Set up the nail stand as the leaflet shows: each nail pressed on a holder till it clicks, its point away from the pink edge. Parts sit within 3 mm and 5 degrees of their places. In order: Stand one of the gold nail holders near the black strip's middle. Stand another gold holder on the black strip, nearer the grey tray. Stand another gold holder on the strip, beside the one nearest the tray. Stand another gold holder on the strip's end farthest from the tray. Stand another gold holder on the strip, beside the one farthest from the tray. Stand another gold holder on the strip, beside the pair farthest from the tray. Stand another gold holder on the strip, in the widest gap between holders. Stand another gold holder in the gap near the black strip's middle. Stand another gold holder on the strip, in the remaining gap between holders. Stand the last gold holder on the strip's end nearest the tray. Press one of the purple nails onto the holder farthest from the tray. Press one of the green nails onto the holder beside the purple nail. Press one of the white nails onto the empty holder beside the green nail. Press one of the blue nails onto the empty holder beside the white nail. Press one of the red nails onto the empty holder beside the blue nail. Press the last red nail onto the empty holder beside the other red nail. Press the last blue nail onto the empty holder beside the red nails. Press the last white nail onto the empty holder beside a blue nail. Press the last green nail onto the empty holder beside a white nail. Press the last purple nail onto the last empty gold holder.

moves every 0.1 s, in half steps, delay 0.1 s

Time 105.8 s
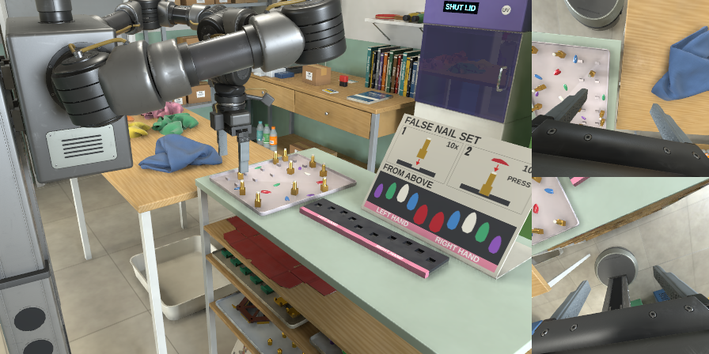C524 R482598505500600500547500412110e522520461 L462605634500600500453500589110e404525646

hold
B500500497
B500500488
B499500474
L502498496 B499500461
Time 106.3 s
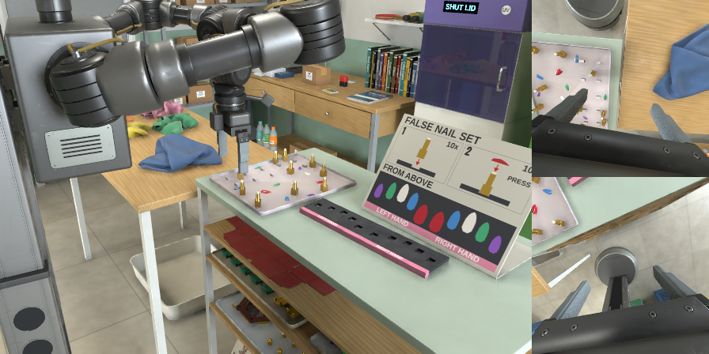C524 R482598503500600500545500411110e522520460 L465605632500600500455500589110e406525645

R503500494 L505498494 B498500449
B498500440
R500500496 B498500430
L500498498 B498500425
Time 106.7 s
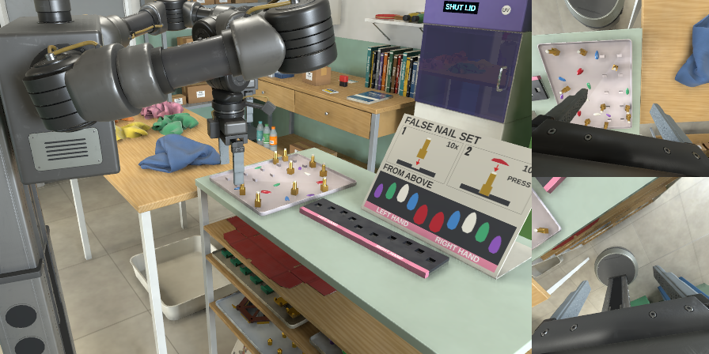C524 R482598488500600500531500405110e516520441 L485605618500600500469500595110e426525641

B498500421
L500500498 B498500418
R498500498 B498500418
B497500421
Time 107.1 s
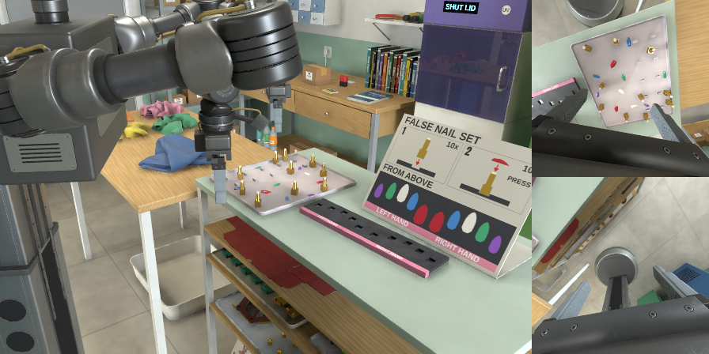C524 R478598466500600500509500400110e501520414 L510605592500600500491500600110e457525628

B497500425
B498500430
B499500440
L500500502 B499500451
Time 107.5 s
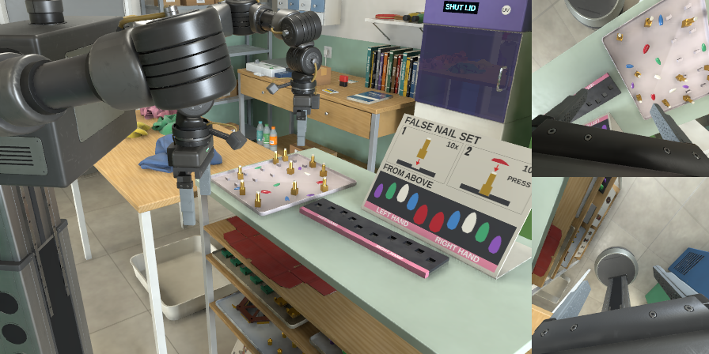C524 R469598447500600500488500401110e480520390 L527605564500600500512500599110e484525609

R502500502 L500500504 B499500463
B499500475
R500498504 B499500488
L497500506
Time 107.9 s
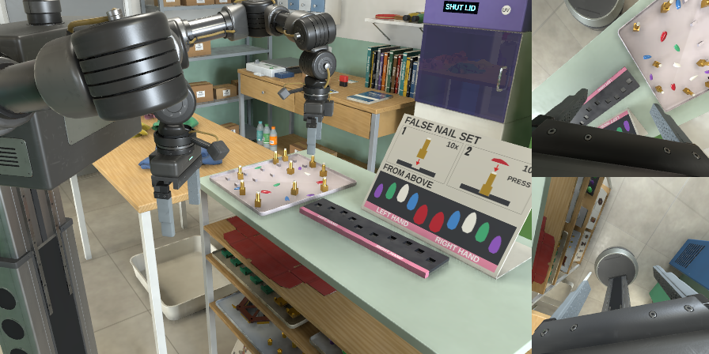C524 R464598439500600500478500402110e468520380 L533605550500600500522500598110e496525597

L500500504
hold
hold
hold
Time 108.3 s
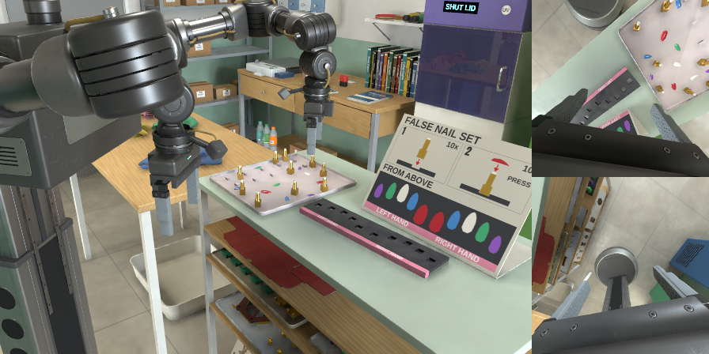C524 R464598439500600500478500402110e467520380 L533605550500600500522500598110e497525597

hold
hold
hold
L488512505500498500500e495498508
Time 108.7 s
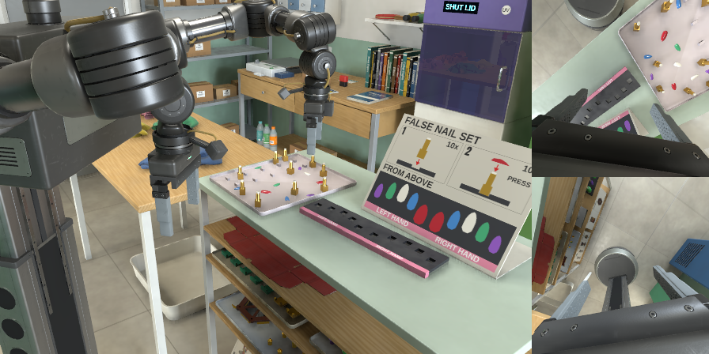C524 R464598439500600500478500402110e467520380 L533605550500600500522500598110e497525597

L471526509500496500500e488496519
L442548517500494500500e479492532
L419568525500492500460e474498540
L401582531500492500460e472522548
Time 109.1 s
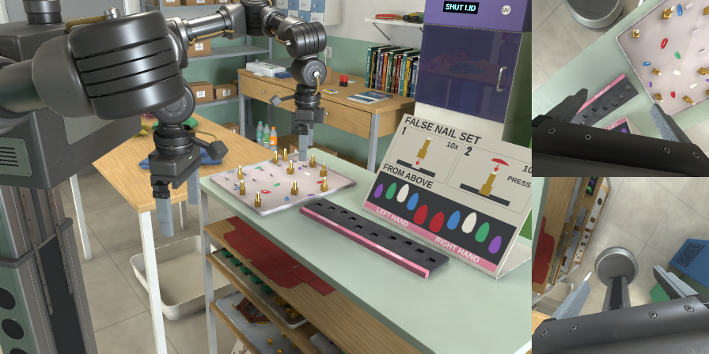C524 R464598439500600500478500402110e467520380 L525612552500600500519500598110e495525600

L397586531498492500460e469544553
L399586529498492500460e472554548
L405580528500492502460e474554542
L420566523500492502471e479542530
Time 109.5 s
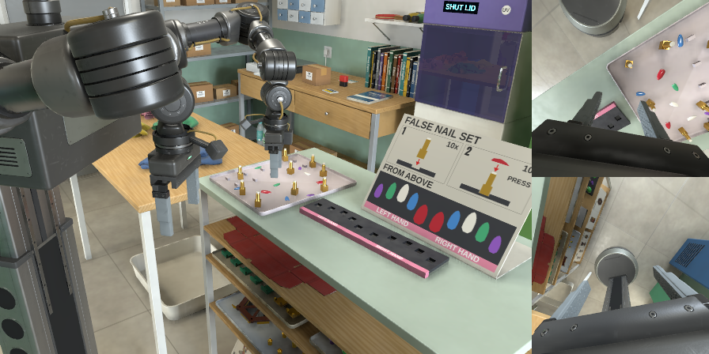C524 R464598439500600500478500402110e467520380 L505629559500600500513500599056e489531610

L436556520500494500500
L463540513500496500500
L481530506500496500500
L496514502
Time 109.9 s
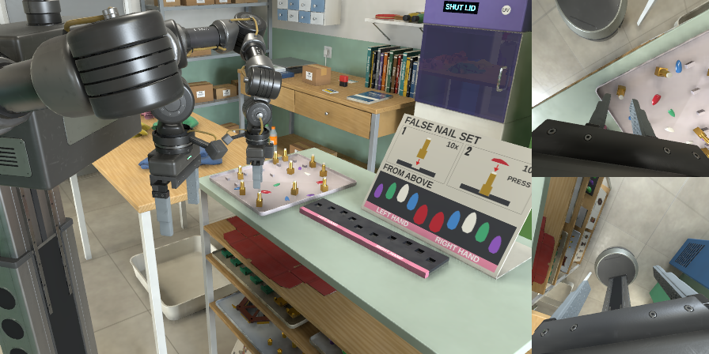C524 R464598439500600500478500402110e467520380 L494639563500600500509500600034e486539614

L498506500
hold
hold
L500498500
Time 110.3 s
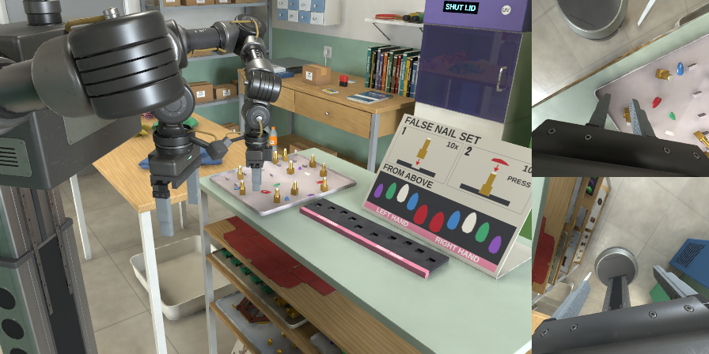C524 R464598439500600500478500402110e467520380 L493641563500600500508500600034e486541614

hold
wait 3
L512498505
L523498510
L540500520500502500500
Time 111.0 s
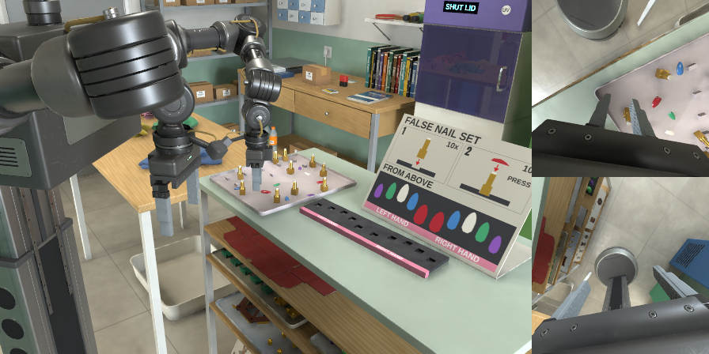C524 R464598439500600500478500402110e467520380 L494640563500600500509500600034e485540615

L554500525
L558502527500502500500
L548504520500502500500
L531508515500502500500
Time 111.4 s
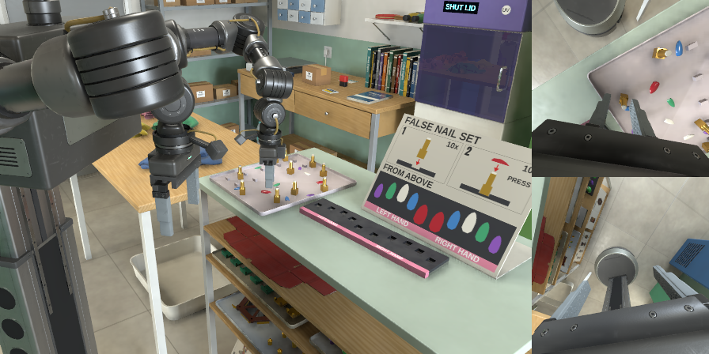C524 R464598439500600500478500402110e467520380 L504640567500600500510500600034e484540616

L517508508
hold
hold
L500500500
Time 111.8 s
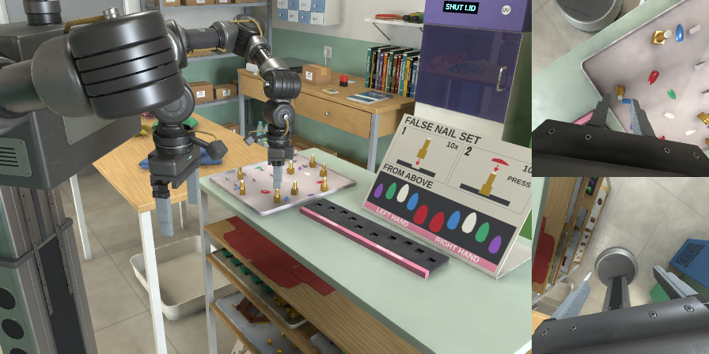C524 R464598439500600500478500402110e467520380 L508642569500600500511500599034e485541615

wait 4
L498500500
hold
hold
hold
L498518500
L496534500500498500500
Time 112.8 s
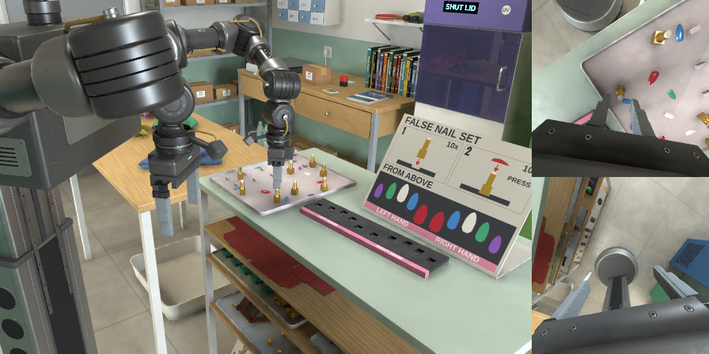C524 R464598439500600500478500402110e467520380 L508642569500600500511500599034e485541615

L496544500
L498544500e502530496
L500534500e500532496
L500522500e500518498
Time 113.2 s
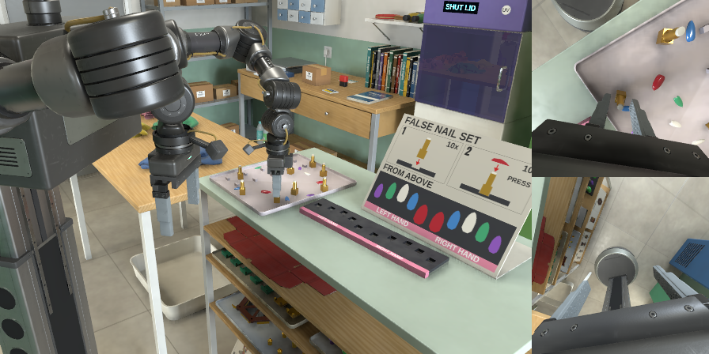C524 R464598439500600500478500402110e467520380 L508650569500600500510500600034e486546614

Le500504500
hold
hold
L498500500500500500475
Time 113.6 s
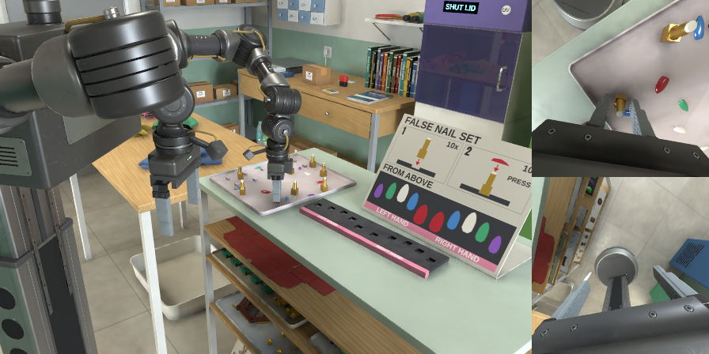C524 R464598439500600500478500402110e467520380 L508653569500600500510500600034e486548614

hold
hold
L500500500
hold
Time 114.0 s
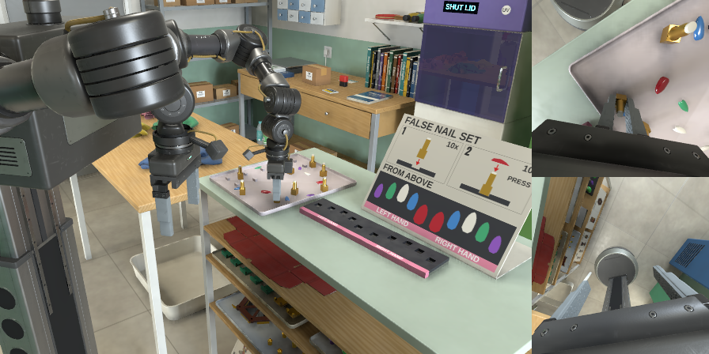C524 R464598439500600500478500402110e467520380 L508653569500600500510500600017e486548614

hold
L500484500
L506464497
L528438478500508500500
L552426458500518500500
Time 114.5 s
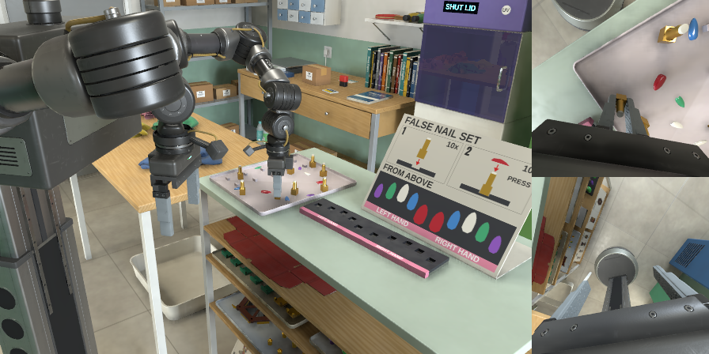C524 R464598439500600500478500402110e467520380 L509648569500600500510500600017e485546615

L578436437502528500500
L595460424502534500500
L604480417502538500500e568484396
L608490415500538500500e564486389
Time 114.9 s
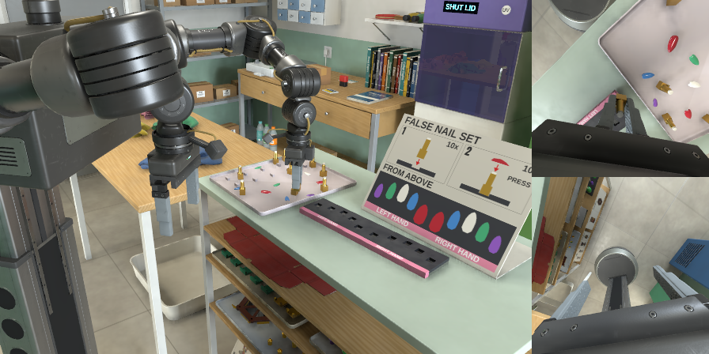C524 R464598439500600500478500402110e467520380 L525637556500600500530500595017e494540603

L608498417500538498500e557494381
L606504417500540498500e550504372
L599514421500540498500e540514367
L593524424500538498500
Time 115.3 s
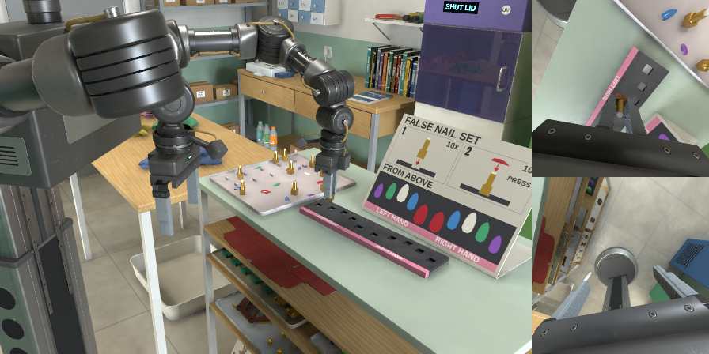C524 R464598439500600500478500402110e467519380 L546637539499600500555500584017e505539579

L576534440500536498500
L554540457500532498500
L530538479500524498500
L513528493500516498500
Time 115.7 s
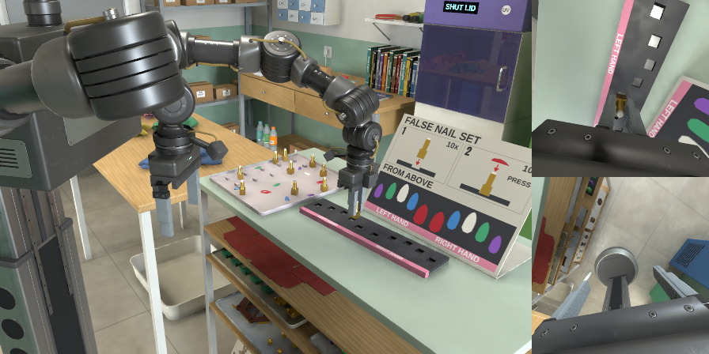C524 R464598439500600500478500402110e467520380 L560644527499600500573500568017e509546554

L504516502500510498500
L500508502500504500500
hold
L500500500
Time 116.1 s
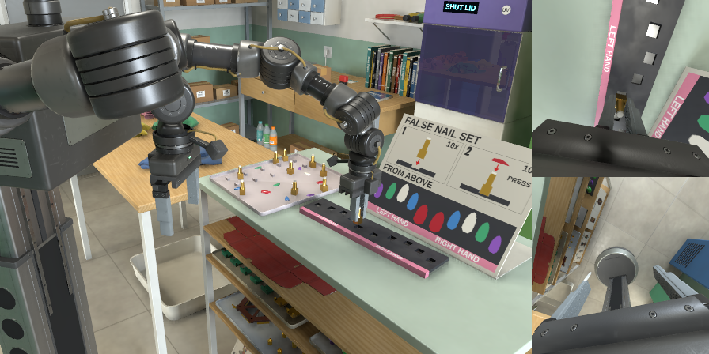C524 R464598439500600500478500402110e467520380 L561647527500600500577500564017e509549549

hold
hold
L502508502
L504516502500498500500
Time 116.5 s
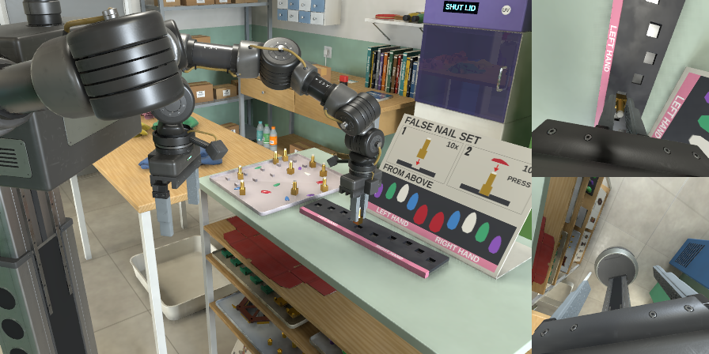C524 R464598439500600500478500402110e467520380 L561647527500600500577500564017e509550549

L504520500
L502520498
L500518500
L500512500
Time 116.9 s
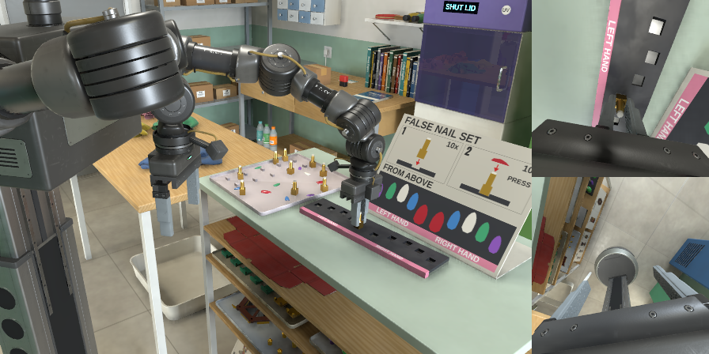C524 R464598439500600500478500402110e467520380 L562651527500600500576500564017e509553547

hold
hold
hold
L500502500500500500515
L500502500500500500511
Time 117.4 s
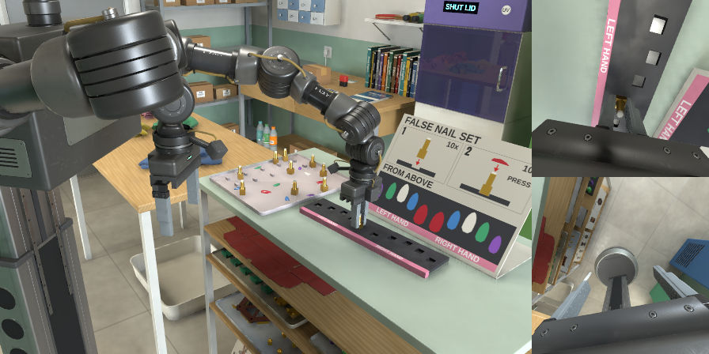C524 R464598439500600500478500402110e467520380 L562652527500600500576500564017e508554546

hold
hold
L500488500
L498468498
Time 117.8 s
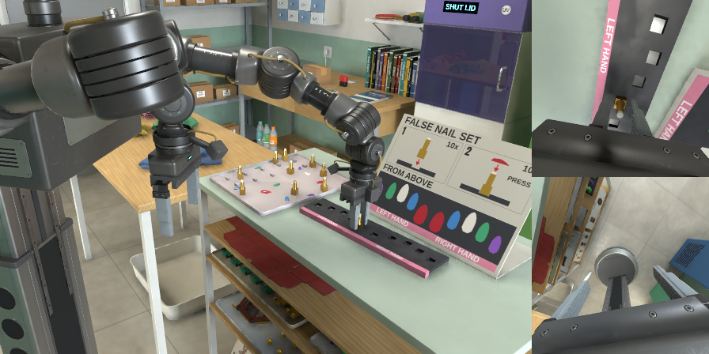C524 R464598439500600500478500402110e467520380 L562652527500600500576500564028e508555546

L498454500500502500500
L493454505500508500500
L476460518500514500506
L446462537500518500500
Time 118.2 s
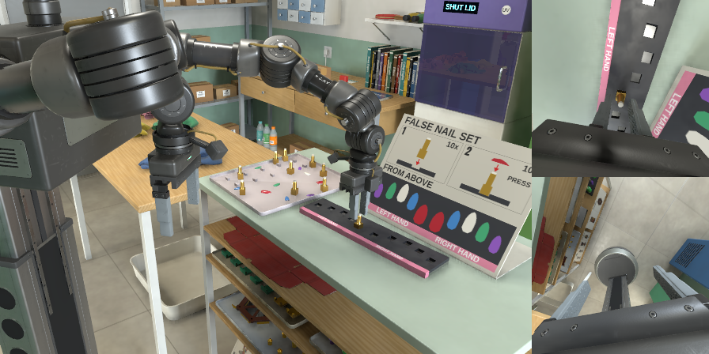C524 R464598439500600500478500402110e467520380 L561644527500600500579500562028e509548550

L419468557500520500500
L399480569500522500500
L393494573500522502500e469470626
L391500575500522502500e462476615
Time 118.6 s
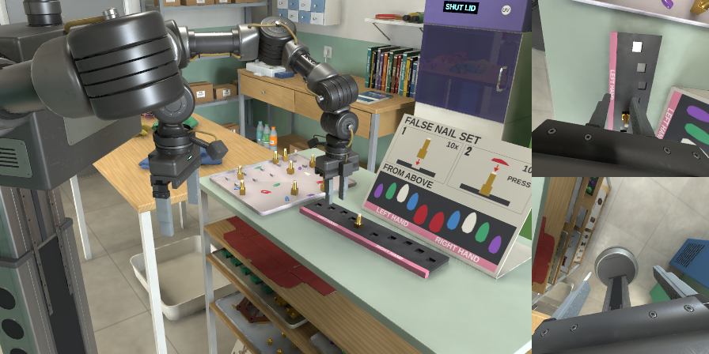C524 R464598439500600500478500402110e467520380 L544639539501600500587499550034e507539573

L389500574500522502500
L387502572500522502500
L389500576500522502500e438512611
L391500577500522502500
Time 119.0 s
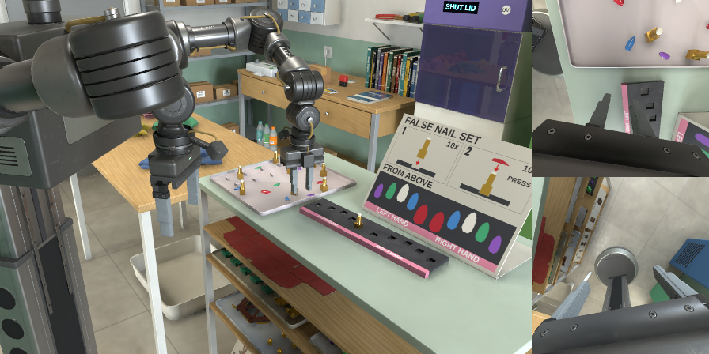C524 R464598439500600500478500402110e467520380 L522639554501600500594499535034e498536596

L391502575500522502500
L391502573500522502500
L395504571500522502500
L402504568500522502500e412522581
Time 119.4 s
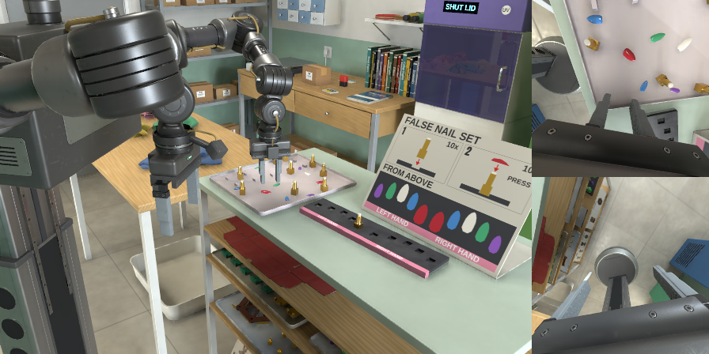C524 R464598439500600500478500402110e467520380 L500639570501600500598500520034e484538616

L414506559500520502500
L429508550502518500500
L449510534502516500500
L468512519500512500500
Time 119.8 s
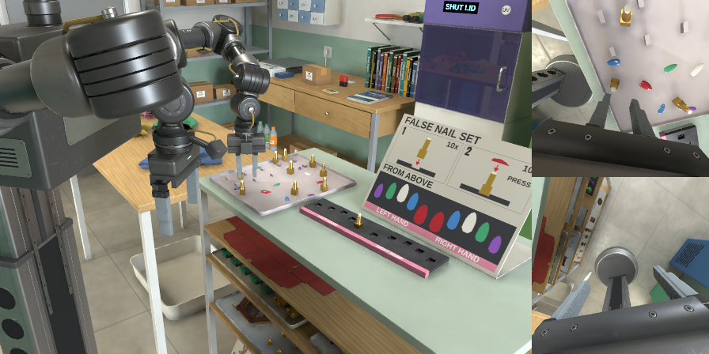C524 R464598439500600500478500402110e467520380 L484640581501600500600499506034e467542631

L485510509500506502500
hold
hold
L500500500500500500500
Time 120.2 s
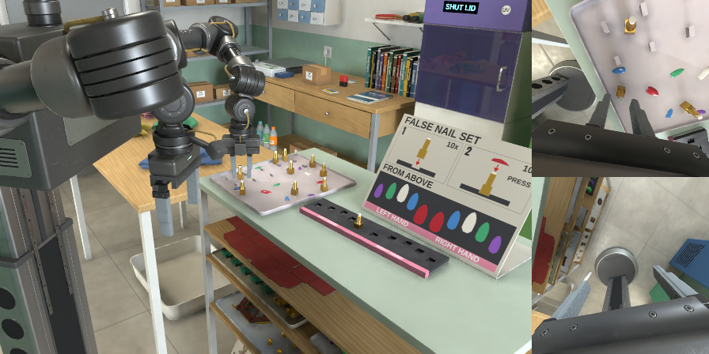C524 R464598439500600500478500402110e467520380 L481642583500600500600500502034e463543633

hold
L500502500
L500516500500502500500
L500534500
L500544500
L500544500
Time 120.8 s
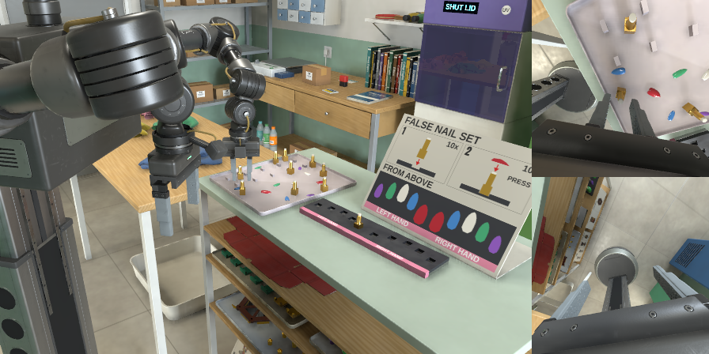C524 R464598439500600500478500402110e467520380 L481645583500600500600500501034e464545633

L500534500
L500522500
hold
hold
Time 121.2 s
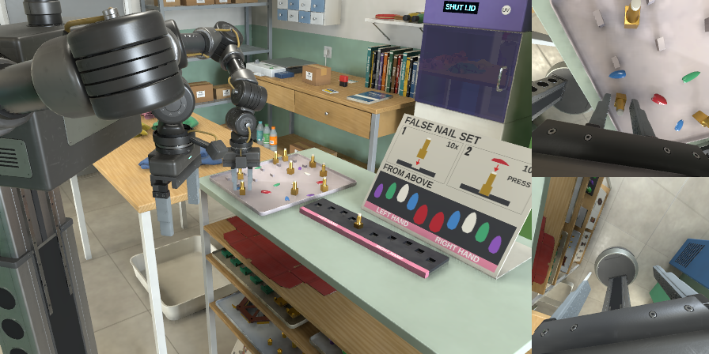C524 R464598439500600500478500402110e467520380 L481652583500600500600500501034e466548631

L500500500
L500500500500500500475
hold
L500500500
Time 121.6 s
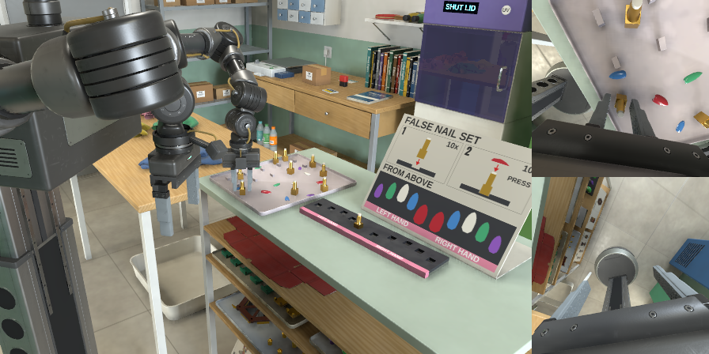C524 R464598439500600500478500402110e467520380 L481653583500600500600500501031e466548631

hold
hold
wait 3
L502484500
L506464497
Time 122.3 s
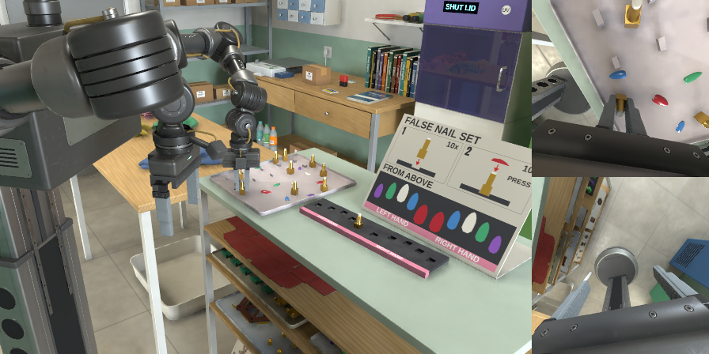C524 R464598439500600500478500402110e467520380 L481653583500600500600500501017e466548631

L529440485500494500500
L559430471500488500500
L592440456500480500500
L609460445502474500500
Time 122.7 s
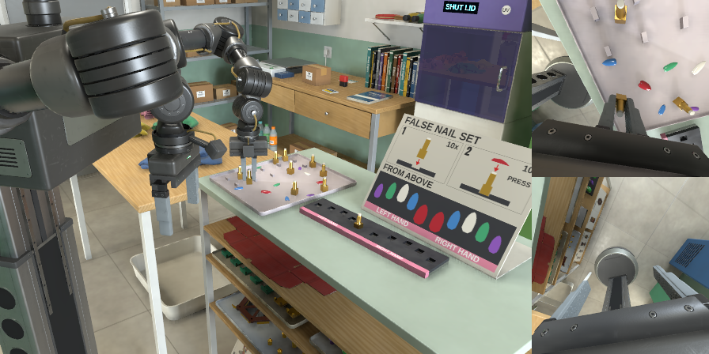C524 R464598439500600500478500402110e467520380 L489641579500600499600500507017e468544630

L620478440502470500500
L624488439500470500500
L622496441500472500500
L622498443500472498500
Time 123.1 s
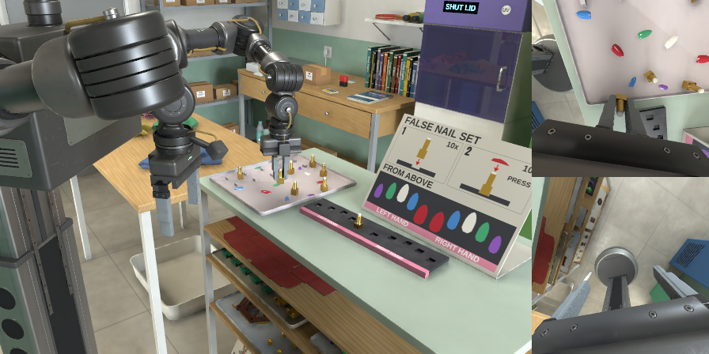C524 R464598439500600500478500402110e467520380 L513637567499600500596501527017e484541616

L622500443500472498500e568504408
L622506443500470498500e565506399
L617514444500470498500e560514393
L607524451500472498500e548522394
